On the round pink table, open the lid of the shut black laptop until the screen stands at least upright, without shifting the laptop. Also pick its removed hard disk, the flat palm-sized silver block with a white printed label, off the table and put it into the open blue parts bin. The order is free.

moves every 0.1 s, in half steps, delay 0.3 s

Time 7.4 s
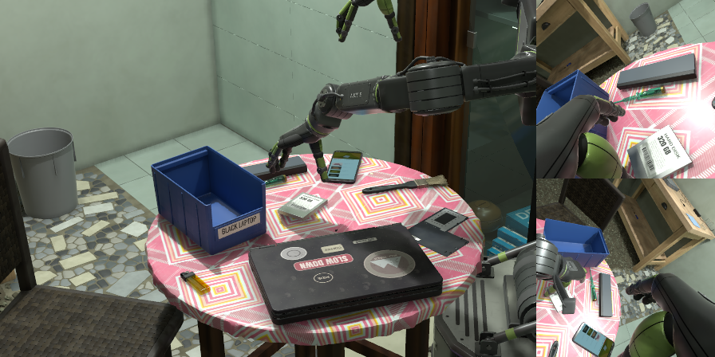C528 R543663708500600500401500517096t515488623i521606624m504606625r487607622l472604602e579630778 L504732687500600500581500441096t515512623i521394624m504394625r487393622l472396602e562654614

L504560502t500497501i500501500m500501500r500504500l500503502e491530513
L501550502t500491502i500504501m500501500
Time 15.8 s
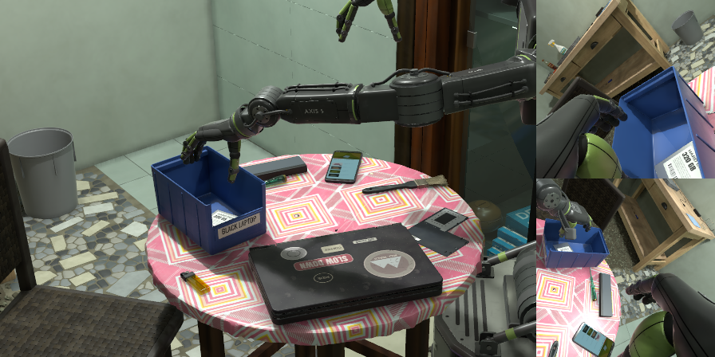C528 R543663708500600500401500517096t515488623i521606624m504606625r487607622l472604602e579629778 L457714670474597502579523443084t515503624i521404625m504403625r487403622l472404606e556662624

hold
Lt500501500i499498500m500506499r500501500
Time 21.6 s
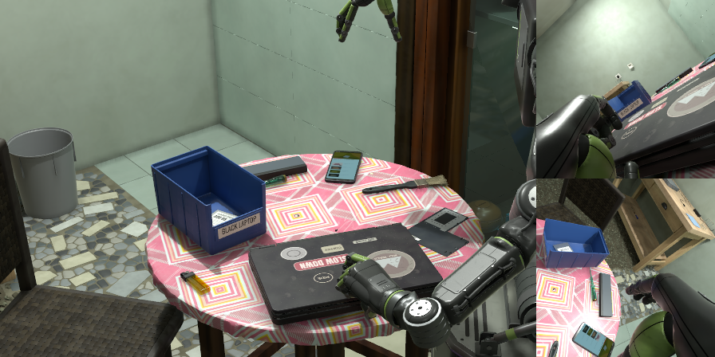C528 R543663708500600500401500517096t515488623i521606624m504606625r487607622l472604602e580630778 L525746593461571559539571441028t516483607i516423608m506456574r490460566l479461559e606704589

L500492504e502504503
L500486504t500499499e504504500
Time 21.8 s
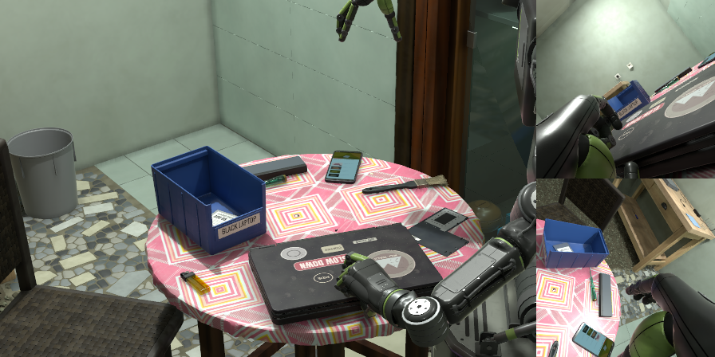C528 R543663708500600500401500517096t515488623i521606624m504606625r487607622l472604602e580630778 L525746594461571559539571441029t516483607i516423608m506456574r490460566l479461559e606705589

L501480506e508502497
L499474506
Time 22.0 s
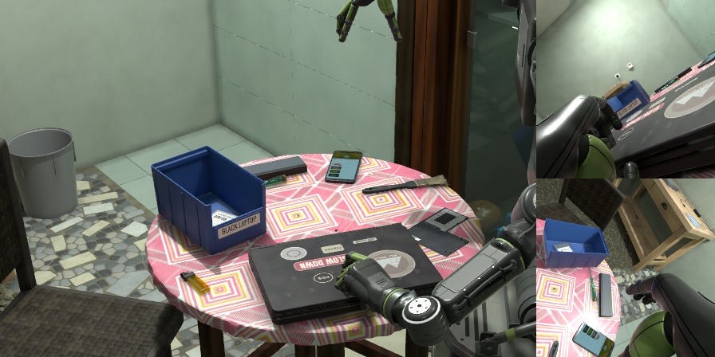C528 R543663707500600500401500517096t515488623i521606624m504606625r487607622l472604602e579630778 L525746594461571559539570441029t516484607i516423608m506456574r490460566l479461559e607705589

L499466506
L500456507e516500495
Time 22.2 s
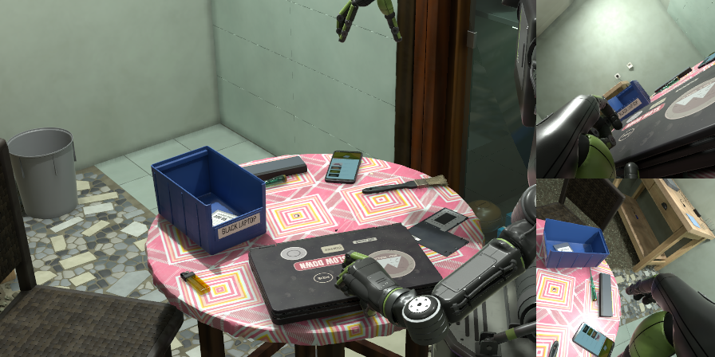C528 R543663708500600500401500517096t515488623i521606624m504606625r487607622l472604602e580630778 L525745594462571559539570440029t516484607i516423608m506456574r490460566l479461559e608706589

L503454508
L501466506t501497498
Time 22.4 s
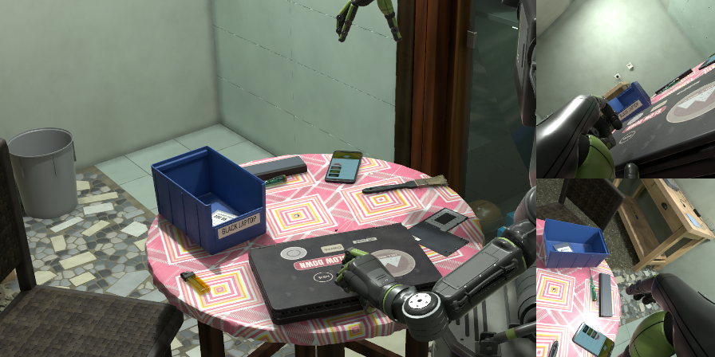C528 R543663707500600500401500517096t515488623i521606624m504606625r487607622l472604602e580630779 L524743594462571559539570440030t516485608i516423608m506456574r490460566l479461559e609705588

Lt501497498
hold
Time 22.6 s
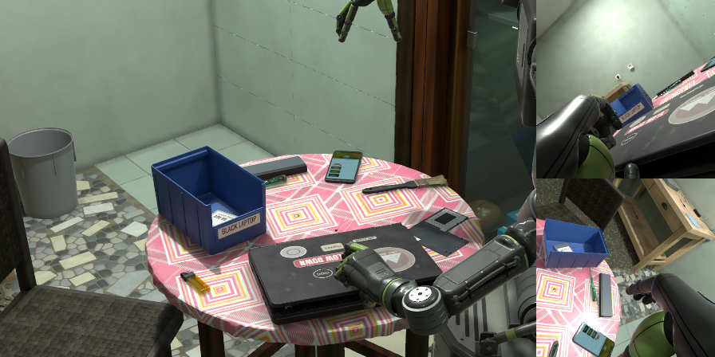C528 R543663707500600500401500517096t515488623i521606624m504606625r487607622l472604602e580630779 L524739595461571559539570440030t515485608i516423608m506456574r490460566l479461559e611705588

hold
L501498494500498500500t501498498
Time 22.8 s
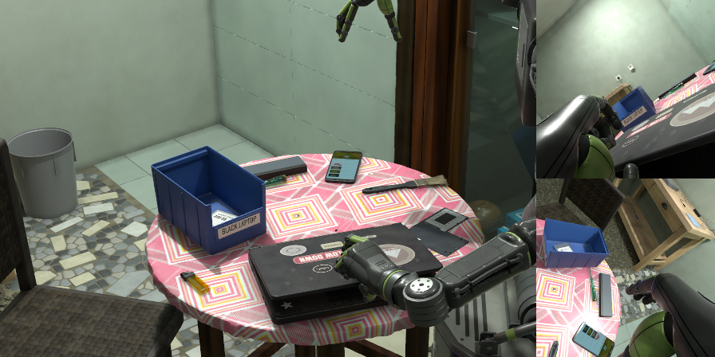C528 R543663708500600500401500517096t515488623i521606624m504606625r487607622l472604602e580630779 L525737595461571559539570440029t515484607i516423608m506456574r490460566l479461559e612705587

L500502486
L501510487
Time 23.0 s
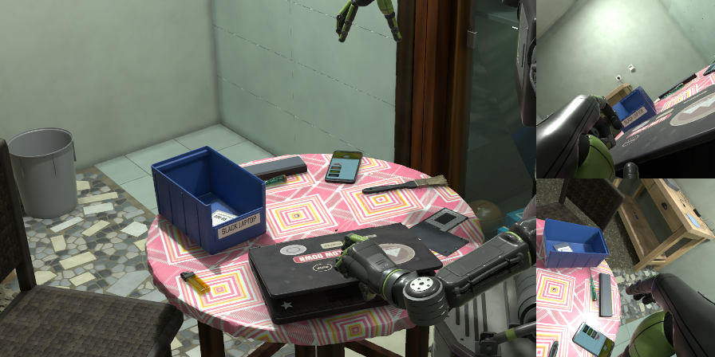C528 R543663708500600500401500517096t515488623i521606624m504606625r487607622l472604602e580630779 L525737595461571559539570440029t515483607i516423608m506456574r490460566l479461559e612705587

L500516500500500500500t500501500
L497514521t500502501
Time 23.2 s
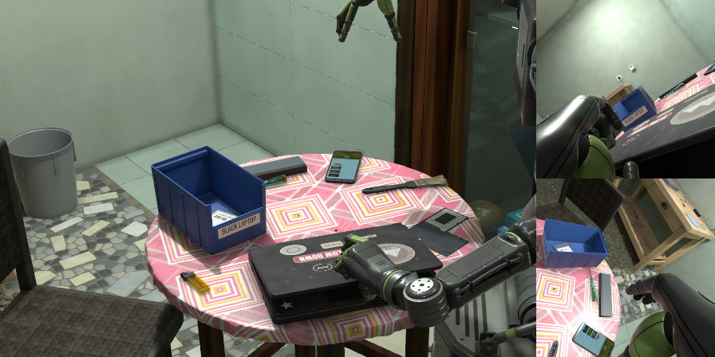C528 R543663708500600500401500517096t515488623i521606624m504606625r487607622l472604602e580630779 L524737594461571559539571441027t516481606i516423608m506456574r490460566l479461559e610705588

L492502536
R502498503 L495476529
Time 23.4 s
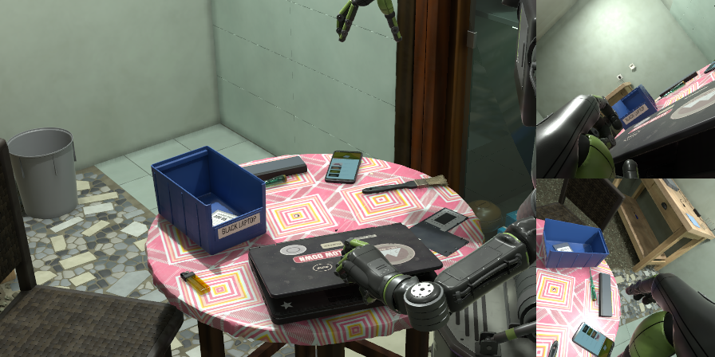C528 R543663708500600500401500517096t515488623i521606624m504606625r487607622l472604602e580630778 L524739593461571559539571441026t516481606i516423608m506456574r490460566l479461559e609705588

L499450517
L501422516
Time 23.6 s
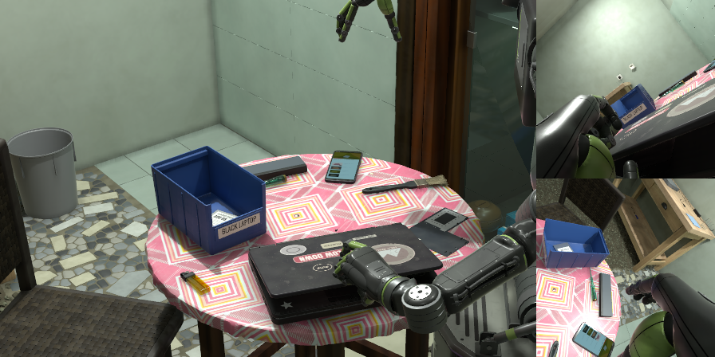C528 R543663707500600500401500517096t515488623i521606624m504606625r487607622l472604602e580630778 L523740597461571559539571441028t516483607i516423608m506456574r490460566l479461559e610707589

L497402525
L496396538
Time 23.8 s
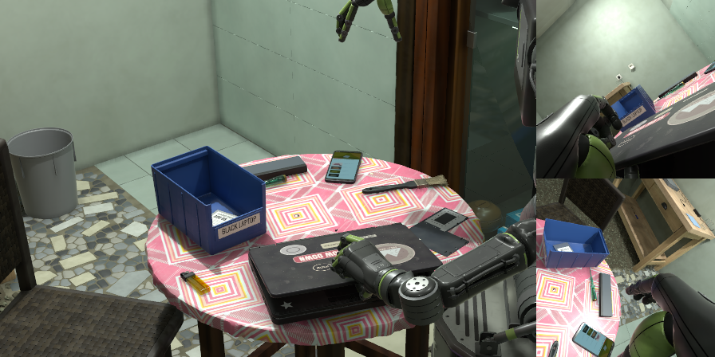C528 R543663708500600500401500517096t515488623i521606624m504606625r487607622l472604602e580630779 L523736598461571559539570441029t516484608i516423608m506456574r490460566l479461559e612706588

L493400549t500498498
L488408557
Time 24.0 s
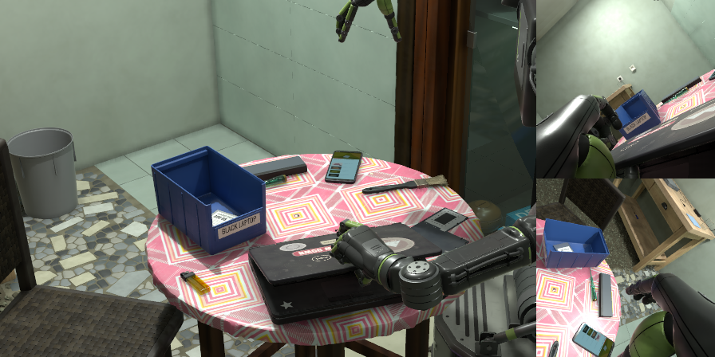C528 R543663707500600500401500517096t515488623i521606624m504606625r487607622l472604602e580630779 L522727601461571559539571441030t516484608i516423608m506456574r490460566l479461559e615703585

R503498501 L486416563
L484424572t500498498
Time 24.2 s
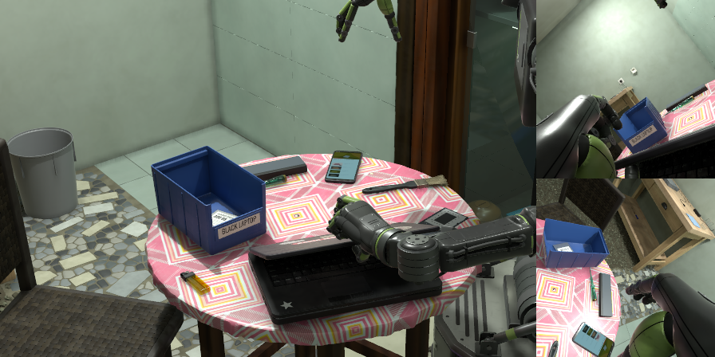C528 R543663708500600500401500517096t515488623i521606624m504606625r487607622l472604602e580630779 L521716606461571559539571441030t516484608i516423608m506456574r490460566l479461559e617701584

L482432580
L480442585t499498498
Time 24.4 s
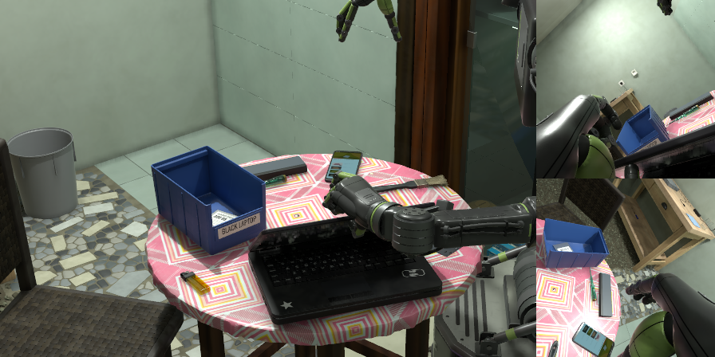C528 R543663708500600500401500517096t515488623i521606624m504606625r487607622l472604602e580630779 L519708613461571559539570441029t516484607i516423608m506456574r490460566l479461559e617699583

L481448590e476478496
L481462597e473478498
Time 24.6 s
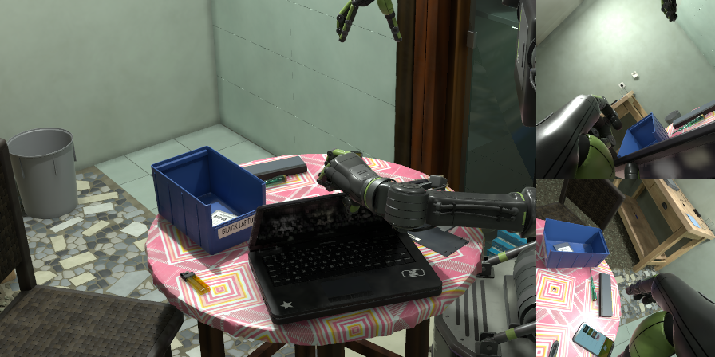C528 R543663707500600500401500517096t515488623i521606624m504606625r487607622l472604602e580630778 L517701621461571559539570441029t516483607i516423608m506456574r490460566l479461559e616697582

L481476604e467488504
L479488605e461500513
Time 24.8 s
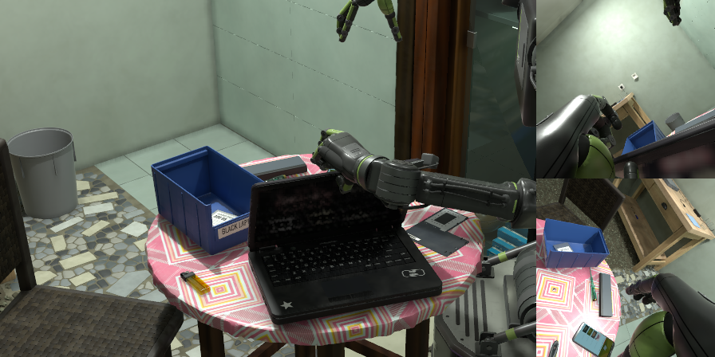C528 R543663708500600500401500517096t515488623i521606624m504606625r487607622l472604602e580630778 L515695630461571559539570441028t516483606i516423608m506456574r490460566l479461559e613694581

L480498600t501500499e458510519
L485502578e467512519
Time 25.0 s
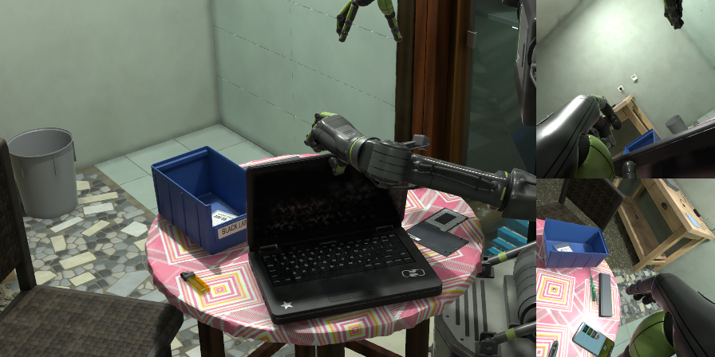C528 R543663708500600500401500517096t515488623i521606624m504606625r487607622l472604602e580630778 L513693641461571559539570441027t515482606i516423608m506456575r490460566l479461559e609692582

L491504553t501501500e478512514
L495502527t501502500e490508506
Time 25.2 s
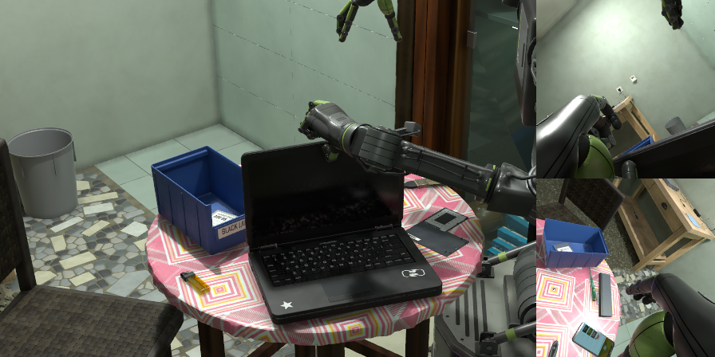C528 R543663708500600500401500517096t515488623i521606624m504606625r487607622l472604602e579630778 L510692652461571559539570441027t515481606i516423608m506456575r490460566l479461559e604693584

Lt501502500
Lt501502500
